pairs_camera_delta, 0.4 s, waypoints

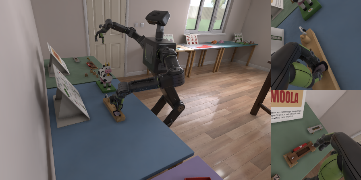R -374 -510 1641, -13 86 50, -83 -37 41, 76, tips 15 1 124, 24 92 125, 6 92 125, -10 41 66, -22 39 60. L -112 118 1051, -6 88 46, 49 43 -76, 3, tips 15 -38 124, 24 -57 125, 7 -56 125, -10 -40 63, -22 -40 57. Base. Camera 650, 6 -89 -46

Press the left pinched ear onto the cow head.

R: position x=+0 y=+0 z=+0 grip=-1 thumb thumb_x=+0 thumb_y=+0 thumb_z=+0 ring ring_x=+0 ring_y=+0 ring_z=+0 little little_x=+0 little_y=+0 little_z=+0 | L: position x=+1 y=-9 z=-4 grip=-3 thumb thumb_x=+3 thumb_y=-21 thumb_z=-9 index index_x=-2 index_y=+9 index_z=-4 middle middle_x=-1 middle_y=+11 middle_z=-6 ring ring_x=+0 ring_y=+0 ring_z=-3 little little_x=+1 little_y=-1 little_z=-2 | base forward=+0 left=+0 turn_left=+0.0
